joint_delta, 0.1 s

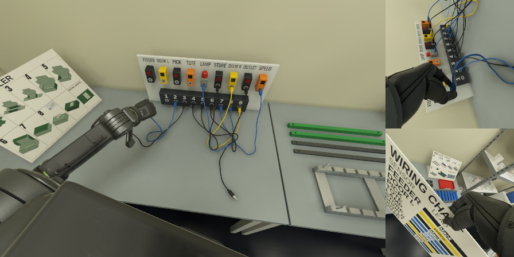R joints 5 126 -26 41 137 -81 -21, 288 -726 1403, -16 11 -98, 83 -52 -19, 0, tips 12 33 104, 17 44 105, 4 43 104, -11 39 102, -23 41 91. L joints -14 48 -1 126 12 -51 -22, 470 350 1028, 49 57 -66, -75 66 1, 2, tips 13 -30 104, 13 -51 105, 5 -38 53, -9 -36 47, -18 -35 43. Torso joints 873. Base. Head 20 54. Camera 120 23 1533, 55 20 -81, 35 -94 0

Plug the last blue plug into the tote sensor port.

R500501500500500499500500t500530482i499477486m500496498r502494497l500500500 L657548370446640547405498t502488496i502510496m500500500r500500500l500500500 B500500500
